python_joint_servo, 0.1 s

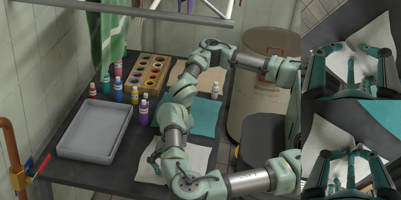R joints 91 20 -92 104 -124 106 51, 457 -37 14, 0 0 -100, -100 0 0, 1, tips 0 -12 143, 5 5 142, -5 4 141. L joints 84 32 -80 109 -135 121 34, 462 126 26, 0 1 -100, 100 0 0, 50, tips 0 33 147, 28 -17 147, -28 -16 147. Torso joints 173. Base. Camera 314 1123 1027, 18 -80 -57, -97 -23 3
right.servo_j([1.587, 0.343, -1.610, 1.812, -2.157, 1.854, 0.885])
right.gripper.move(0.001)
right.move_thumb(0.000, -0.012, 0.143)
right.move_index(0.005, 0.005, 0.142)
right.move_middle(-0.005, 0.004, 0.141)
left.servo_j([1.467, 0.556, -1.404, 1.900, -2.350, 2.120, 0.601])
left.gripper.move(0.050)
left.move_thumb(0.000, 0.033, 0.147)
left.move_index(0.028, -0.017, 0.147)
left.move_middle(-0.028, -0.016, 0.147)
torso.move(0.173)
base.move(0.000, 0.000, 0.000)

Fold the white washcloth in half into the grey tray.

right.servo_j([1.585, 0.343, -1.611, 1.811, -2.157, 1.854, 0.884])
right.gripper.move(0.019)
right.move_thumb(0.000, 0.010, 0.129)
right.move_index(-0.019, -0.011, 0.119)
right.move_middle(0.018, -0.010, 0.120)
left.servo_j([1.454, 0.561, -1.405, 1.915, -2.356, 2.114, 0.613])
left.gripper.move(0.049)
left.move_thumb(0.000, 0.033, 0.146)
left.move_index(0.029, -0.017, 0.147)
